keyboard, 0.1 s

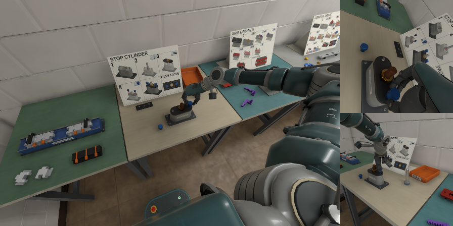R 112 554 457, 1 100 0, -96 1 26, 18, tips 16 29 124, 24 63 126, 6 63 125, -10 43 56, -22 42 51. Base. Head -20 55. Camera 672, 0 82 57, 100 0 0

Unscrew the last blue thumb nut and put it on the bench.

> q10 x15
